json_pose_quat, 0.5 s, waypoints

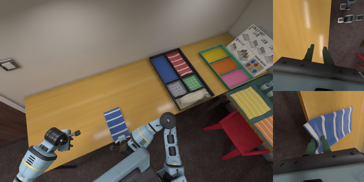R 451 -78 845, 56 -1 -83, 83 0 56, 22. L 522 224 1001, 0 0 -100, -97 26 0, 30. Base. Camera 259 -64 1943, 41 -22 -89, -41 -91 4
{"right": {"position": [0.451, -0.078, 0.845], "rotation": [0.207, 0.678, 0.676, 0.204], "gripper": 0.022}, "left": {"position": [0.522, 0.224, 1.001], "rotation": [0.000, 0.609, -0.793, -0.003], "gripper": 0.030}, "base": [0.000, 0.000, 0.000]}

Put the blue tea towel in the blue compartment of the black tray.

{"right": {"position": [0.445, -0.078, 0.841], "rotation": [0.209, 0.679, 0.674, 0.203], "gripper": 0.006}}
